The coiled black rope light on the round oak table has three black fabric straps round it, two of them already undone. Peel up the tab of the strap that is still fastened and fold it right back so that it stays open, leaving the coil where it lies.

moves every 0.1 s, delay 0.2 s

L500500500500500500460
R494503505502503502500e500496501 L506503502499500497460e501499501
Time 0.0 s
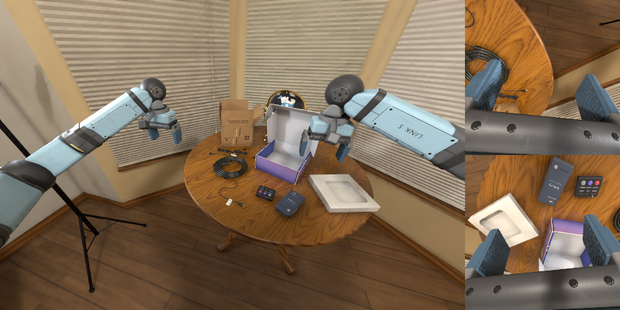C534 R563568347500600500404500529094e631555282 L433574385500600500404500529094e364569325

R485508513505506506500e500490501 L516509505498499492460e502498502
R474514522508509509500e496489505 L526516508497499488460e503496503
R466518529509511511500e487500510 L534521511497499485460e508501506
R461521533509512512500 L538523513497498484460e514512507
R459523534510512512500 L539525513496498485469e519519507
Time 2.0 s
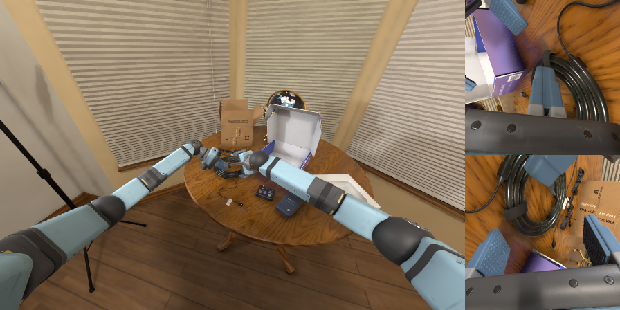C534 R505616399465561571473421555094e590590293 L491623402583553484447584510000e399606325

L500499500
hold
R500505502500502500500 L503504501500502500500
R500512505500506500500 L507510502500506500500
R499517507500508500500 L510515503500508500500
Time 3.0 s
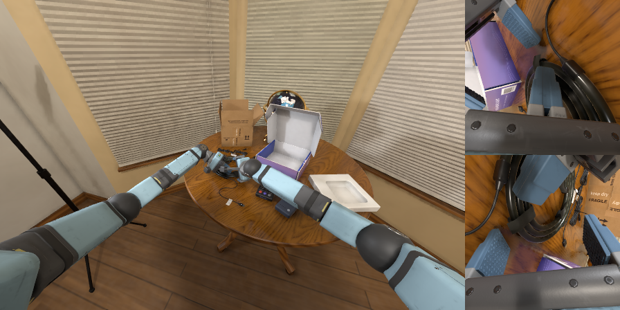C534 R505626404475560576481420557094e582595293 L496633404581553473450585517000e410605328

R500501500
hold
hold
R499501503
R497501507
R496501509
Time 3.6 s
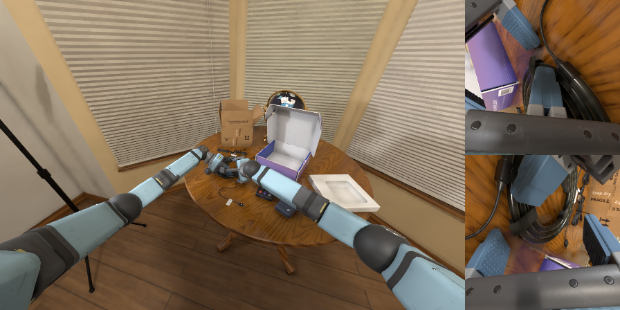C534 R505626405475561576481420557094e581595293 L496633404580553474450585517000e410605329

R497501509
R498499506
R498497504
R499495503
R500495503
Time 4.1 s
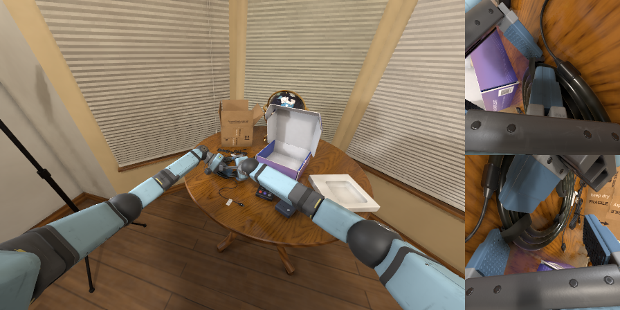C534 R503625408475561575480420557094e578593295 L496633404581553474450585517000e410605329

R499494504
R499492505
R498491508 L499500500
R498490512 L498494500
R498491513 L491489503
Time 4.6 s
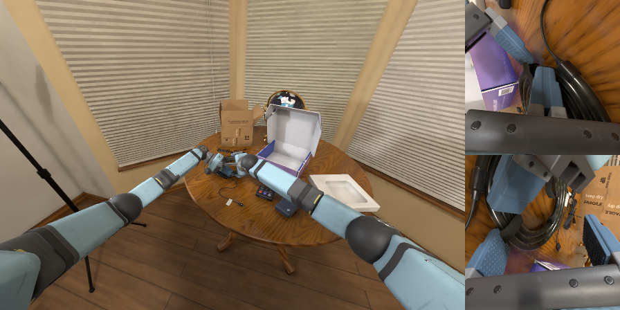C534 R503621410475561575481420557094e576590296 L496632404581553473450585517000e410605329

R497492514 L481487506
R497495516 L471489509e484490503
R496498516 L463492512
R497501515 L459493514
R497504513 L459493514
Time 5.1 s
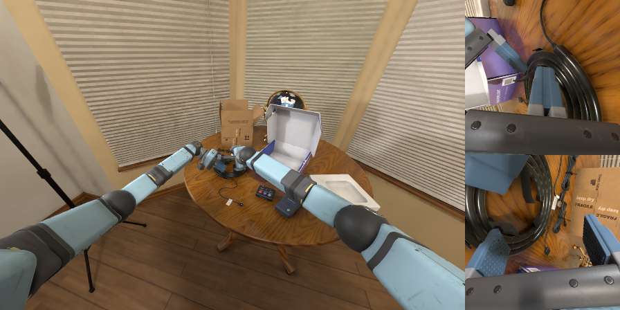C534 R501618418475561575481420557094e568584300 L483627408580553473449585516000e404601329

R497506510 L464494513
R498506507 L470495511
R499505504 L481496507
L493499502
hold
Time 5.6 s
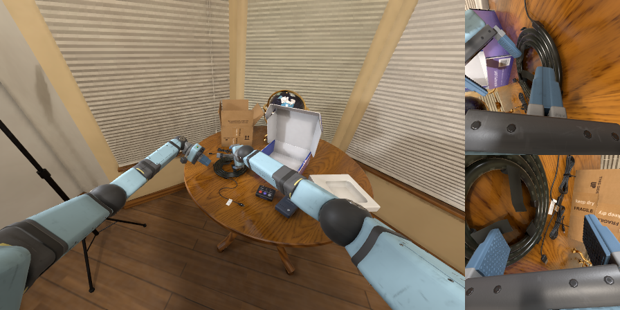C534 R500621423475560576481420557094e559581301 L466624414581553474450585516000e399597331

hold
hold
hold
R501494496 L495497501500500500540
R502487490 L490493502500500500540
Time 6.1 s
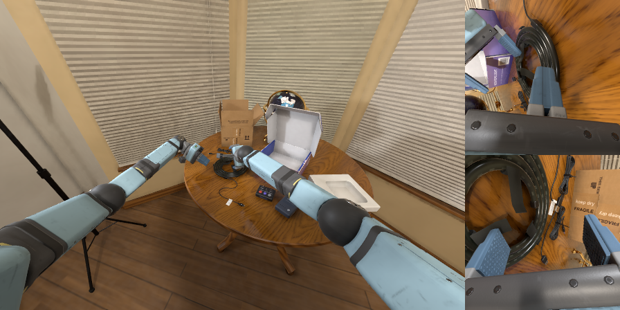C534 R500621423475560576481420557094e559581301 L466624414581553473450585516000e399597331

R505481483e529508497 L489489503500500500540
R507478478 L491486502500500500540
R507476475 L494482502500500500540
R506476472 L496480502500500500540
R506480471 L497482501500500500532
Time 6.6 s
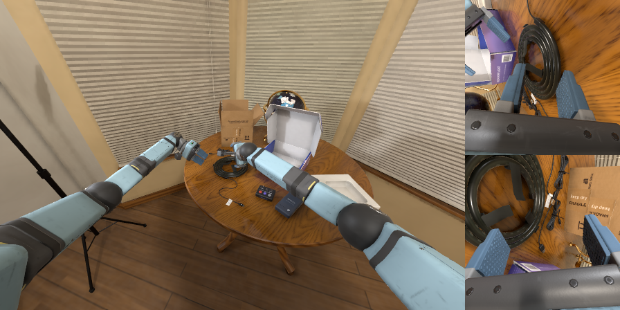C534 R503609412475560576481420557094e575584299 L461616416580553473450585516072e396594331

R506484473 L497484501
R504489480 L498488501
R502494487 L499492500
R501498493
hold
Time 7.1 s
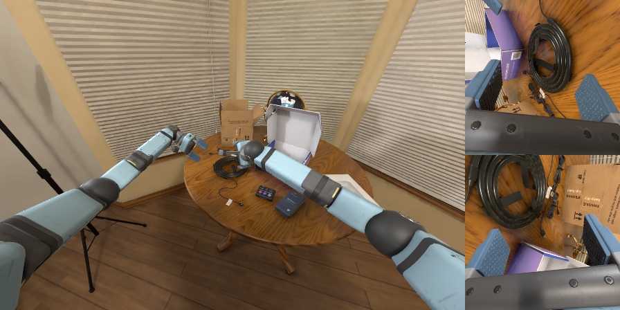C534 R505602401475560576481420557094e587586296 L460610416580553473449585516094e394592332

hold
hold
hold
hold
hold
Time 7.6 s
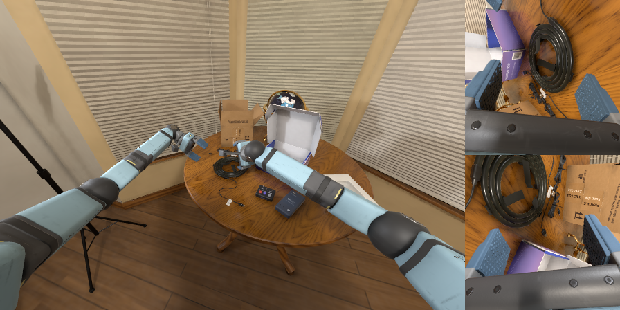C534 R505602400475560576481420557094e588586296 L460609416580553473450585516094e394592332

hold
hold
hold
hold
hold
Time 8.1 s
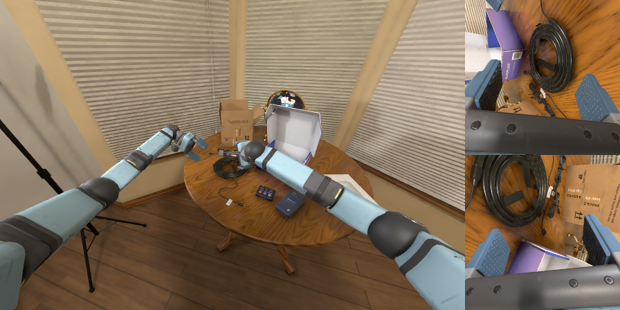C534 R505602400475560576481420557094e588586296 L460610416580553473450585516094e394592332

done
